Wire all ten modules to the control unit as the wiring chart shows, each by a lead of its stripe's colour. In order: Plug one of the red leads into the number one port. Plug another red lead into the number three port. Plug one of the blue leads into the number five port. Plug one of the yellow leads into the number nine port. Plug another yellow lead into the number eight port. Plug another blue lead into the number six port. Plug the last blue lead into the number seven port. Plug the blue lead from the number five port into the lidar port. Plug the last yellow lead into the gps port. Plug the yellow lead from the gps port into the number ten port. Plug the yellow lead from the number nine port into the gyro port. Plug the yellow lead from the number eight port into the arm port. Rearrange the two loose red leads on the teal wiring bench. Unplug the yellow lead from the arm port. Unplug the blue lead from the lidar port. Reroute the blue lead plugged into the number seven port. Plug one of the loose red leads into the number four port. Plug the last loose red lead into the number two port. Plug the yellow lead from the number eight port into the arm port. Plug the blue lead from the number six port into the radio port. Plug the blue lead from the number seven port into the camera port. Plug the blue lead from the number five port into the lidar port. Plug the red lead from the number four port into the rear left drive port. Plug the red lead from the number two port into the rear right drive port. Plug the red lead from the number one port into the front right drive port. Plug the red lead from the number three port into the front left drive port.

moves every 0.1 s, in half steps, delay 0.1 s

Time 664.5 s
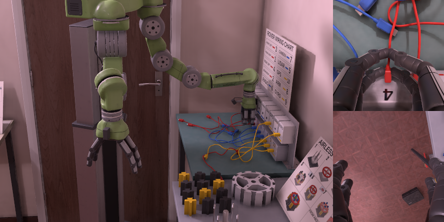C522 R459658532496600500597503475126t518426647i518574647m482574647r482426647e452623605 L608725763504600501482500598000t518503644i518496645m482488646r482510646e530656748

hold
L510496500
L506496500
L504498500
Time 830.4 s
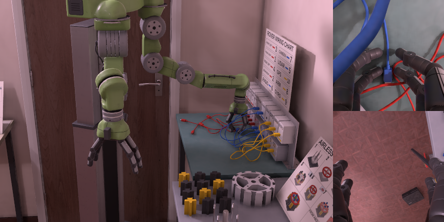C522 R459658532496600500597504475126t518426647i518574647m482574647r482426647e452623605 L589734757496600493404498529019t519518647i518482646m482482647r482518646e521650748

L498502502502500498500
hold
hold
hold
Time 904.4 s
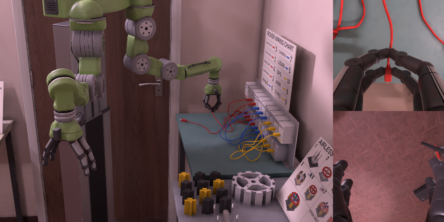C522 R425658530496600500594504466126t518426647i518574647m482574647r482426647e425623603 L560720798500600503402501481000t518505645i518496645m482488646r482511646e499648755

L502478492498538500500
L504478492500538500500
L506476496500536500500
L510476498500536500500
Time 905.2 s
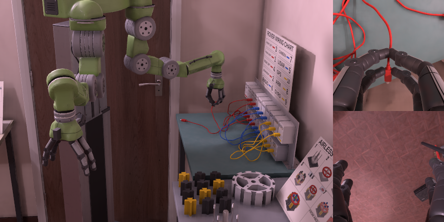C522 R425658530496600500594504466126t518426647i518574647m482574647r482426647e425623603 L565710797501600502408500538000t518505645i518497645m482488646r482511646e501646755

L512476498500536500500
L512478498500538500500
L514478498500538500500
L516480500500536498500
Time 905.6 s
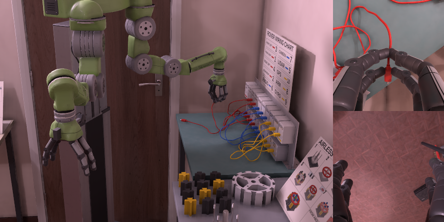C522 R425658530496600500594504466126t518426647i518574647m482574647r482426647e425623603 L569705797502600502422500562000t518505645i518497645m482488646r482511646e503644756

L520482502500536498500
L522484502500536500500
L524486502500536500500
L528486501500536498500
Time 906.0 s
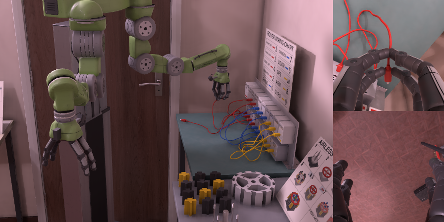C522 R425658530496600500594504466126t518426647i518574647m482574647r482426647e425623603 L574702797502600502438500579000t518505645i518497645m482488646r482511646e506643757

L528488501500536498500
L528488501500536498500i500536472
L530488501500536496500
L534488503500536496500
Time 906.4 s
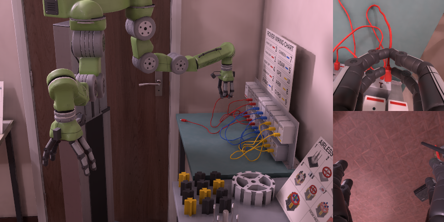C522 R425658530496600500594504466126t518426647i518574647m482574647r482426647e425623603 L583699798504600500465501594000t518505645i518497645m482488646r482511646e513641759

L538492503500530498500
L540494505500520498500
L536498503500510498500
L528500501
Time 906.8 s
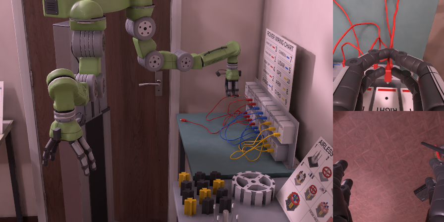C522 R425658530496600500594504466126t518426647i518574647m482574647r482426647e425623603 L592698798505600499480502598000t518505645i518497645m482488646r482511646e518638761

L518500502
L514498502502500500500
L510500502
L508500502
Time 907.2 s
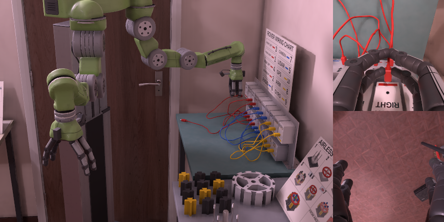C522 R425658530496600500594504466126t518426647i518574647m482574647r482426647e425623603 L596699798505600500481501598000t518505645i518497645m482488646r482511646e523636762

L506498502500500498500
hold
hold
L498500502
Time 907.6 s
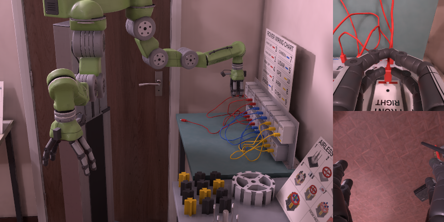C522 R425658530496600500594504466126t518426647i518574647m482574647r482426647e425623603 L597699798505600500481501598000t518505645i518497645m482488646r482511646e524635762

hold
hold
L498498500
hold
L500498500
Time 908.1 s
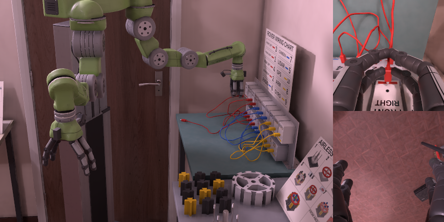C522 R425658530496600500594504466126t518426647i518574647m482574647r482426647e425623603 L597699799505600500481501598000t518505645i518497645m482488646r482511646e524635762

L502498500
L504498500
L508498500
L510498502
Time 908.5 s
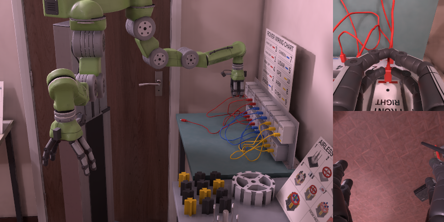C522 R425658530496600500594504466126t518426647i518574647m482574647r482426647e425623603 L598699799505600500481501598000t518505645i518497645m482488646r482511646e525635763

L510500502500500498500
L510498502
L508498500
L504498500
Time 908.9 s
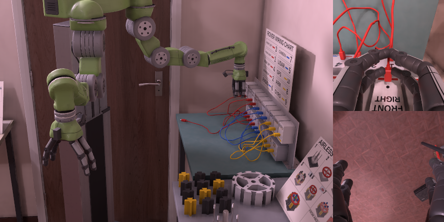C522 R425658530496600500594504466126t518426647i518574647m482574647r482426647e425623603 L601699799506600500481501598000t518505645i518497645m482488646r482511646e527633763

L500498500
hold
hold
hold
L500500502
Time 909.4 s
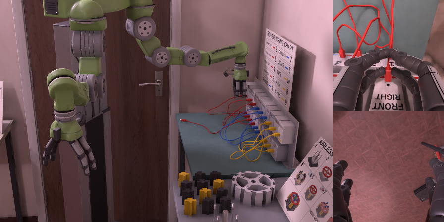C522 R425658530496600500594504466126t518426647i518574647m482574647r482426647e425623603 L602699799506600500481501598000t518505645i518497645m482488646r482511646e527633763

hold
L504498502
L506498502
L506498500
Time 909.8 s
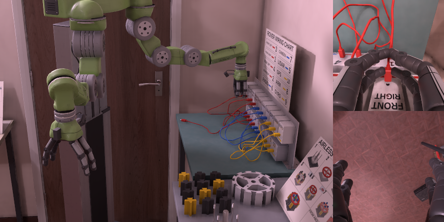C522 R425658530496600500594504466126t518426647i518574647m482574647r482426647e425623603 L603699799506600500481501598000t518505645i518497645m482488646r482511646e528632764

L504498500
L504496500
hold
hold
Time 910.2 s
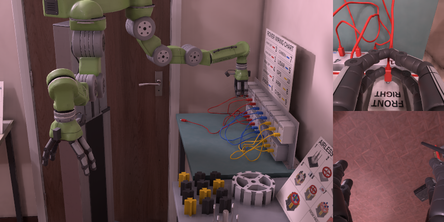C522 R425658530496600500594504466126t518426647i518574647m482574647r482426647e425623603 L603699799506600500481501598000t518505645i518497645m482488646r482511646e529632764

hold
L502498502
L504498502
L506498502
L508496500
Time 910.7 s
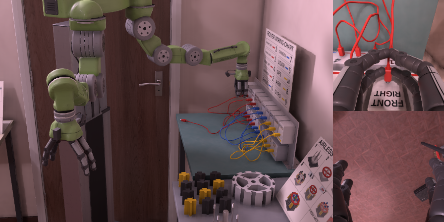C522 R425658530496600500594504466126t518426647i518574647m482574647r482426647e425623603 L604699799506600500481501598000t518505645i518497645m482488646r482511646e530631764

L510496502
L512496502
L512498502
L514496502
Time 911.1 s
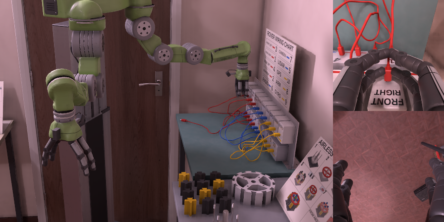C522 R425658530496600500594504466126t518426647i518574647m482574647r482426647e425623603 L605699799506600500481501598000t518505645i518497645m482488646r482511646e531630764

L512498502
L512496502
hold
hold
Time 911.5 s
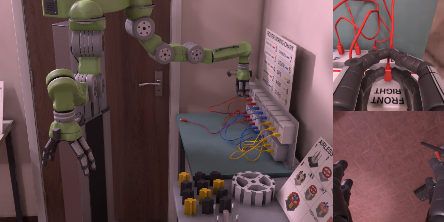C522 R425658530496600500594504466126t518426647i518574647m482574647r482426647e425623603 L605699799505600500481501598000t518505645i518497645m482488646r482511646e532629765

hold
L510496502
hold
L508496502
L506496500
L502496500
L500498500
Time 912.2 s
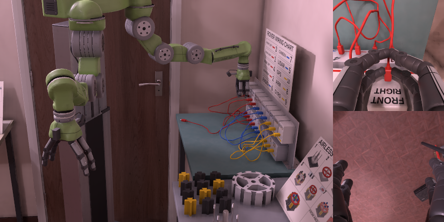C522 R425658530496600500594504466126t518426647i518574647m482574647r482426647e425623603 L605699799505600500481501598000t518505645i518497645m482488646r482511646e532630764

L498498500
L496498500
L494498500
hold
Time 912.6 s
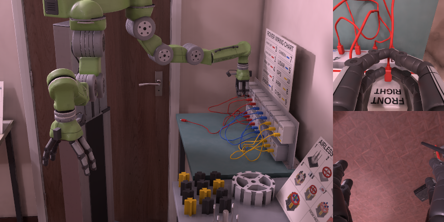C522 R425658530496600500594504466126t518426647i518574647m482574647r482426647e425623603 L605699799506600500481501598000t518505645i518497645m482488646r482512646e531631764

hold
hold
hold
L498498500t500474483i500536473m500541472
L502498500t500482489i500526482m500532481r500469481
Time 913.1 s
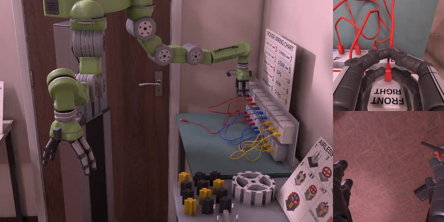C522 R425658530496600500594504466126t518426647i518574647m482574647r482426647e425623603 L605699799506600500481501598000t518505645i518497645m482488646r482511646e530631764

L502498500t500499497i500504495m500512494r500489494
Lt500512501i500488501m500496500r500504500
L498498500t500513501i500485502m500494500r500506500
L494496500t500512503i500485504m500493501r500506501
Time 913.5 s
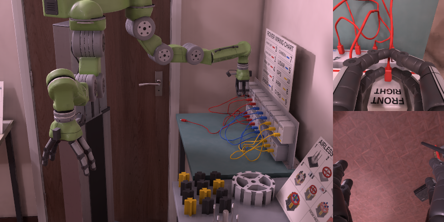C522 R425658530496600500594504466126t518426647i518574647m482574647r482426647e425623603 L605699799506600500481501598002t518510645i518493644m482486646r482514646e531630764

L494494500t500505501i500492502r500505501
L496490502i500498500m500498500r500502500
L498488502
L496482500500498500500t500499500m500501500r500499500
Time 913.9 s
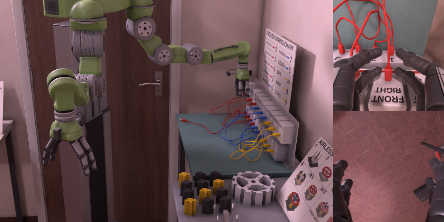C522 R425658530496600500594504466126t518426647i518574647m482574647r482426647e425623603 L605697799506600500481501598020t518518647i518482647m482481647r482519646e530630764

L484474500500494502500e494504498
L472470501500488502500e484508496
L460476501500480502500
L454484501500472502500
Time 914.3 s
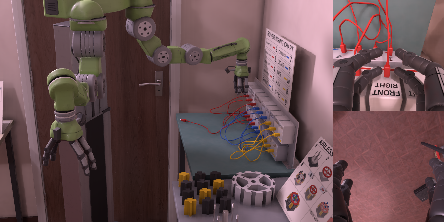C522 R425658530496600500594504466126t518426647i518574647m482574647r482426647e425623603 L602693799506600500476501597019t518518647i518482646m482482647r482518647e528631764

L454494501498466502500
L458500501498464502500
L460504501500462502500
L462506501500462502500
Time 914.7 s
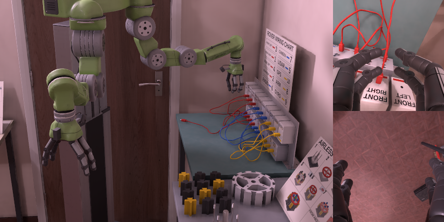C522 R425658530496600500594504466126t518426647i518574647m482574647r482426647e425623603 L591692799505600501452501587019t518517647i518482646m482482647r482518647e519634761

L464506501498462502500
L464508501498462502500
L462508501500462502500
L462506501500462500500
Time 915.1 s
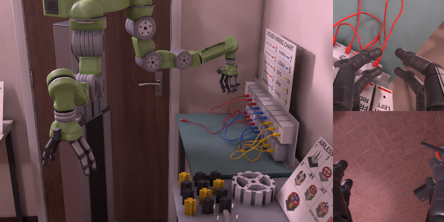C522 R425658530496600500594504466126t518426647i518574647m482574647r482426647e425623603 L582693799503600502429501570019t518517647i518482646m482482647r482518647e513636760

L462506501500462500500
L462506501498462502500
L462506501498462502500
L464506501500462500500
